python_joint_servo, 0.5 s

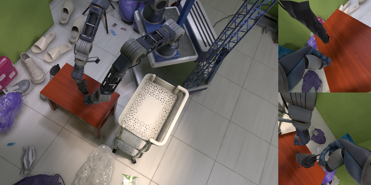R joints -7 62 41 75 -46 22 4, 767 242 607, 0 0 -100, 60 80 0, 0, tips 15 29 90, 17 39 91, 5 38 54, -8 36 48. L joints 29 65 1 87 60 26 -115, 720 336 451, -14 9 -99, -84 52 17, 0, tips 13 -39 104, 21 -42 106, 5 -40 104, -8 -34 54. Torso joints 257. Camera 794 878 1842, -25 -35 -90, -95 28 16
right.servo_j([-0.119, 1.090, 0.722, 1.301, -0.806, 0.381, 0.068])
right.gripper.move(0.000)
right.move_thumb(0.015, 0.029, 0.090)
right.move_index(0.017, 0.039, 0.091)
right.move_middle(0.005, 0.038, 0.054)
right.move_ring(-0.008, 0.036, 0.048)
left.servo_j([0.509, 1.126, 0.020, 1.520, 1.046, 0.460, -2.007])
left.gripper.move(0.000)
left.move_thumb(0.013, -0.039, 0.104)
left.move_index(0.021, -0.042, 0.106)
left.move_middle(0.005, -0.040, 0.104)
left.move_ring(-0.008, -0.034, 0.054)
torso.move(0.257)

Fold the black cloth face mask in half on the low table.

right.move_thumb(0.015, 0.034, 0.088)
right.move_index(0.017, 0.036, 0.088)
right.move_ring(-0.008, 0.035, 0.049)
left.gripper.move(0.001)
left.move_thumb(0.013, -0.042, 0.103)
left.move_index(0.019, -0.040, 0.105)
left.move_middle(0.005, -0.039, 0.104)
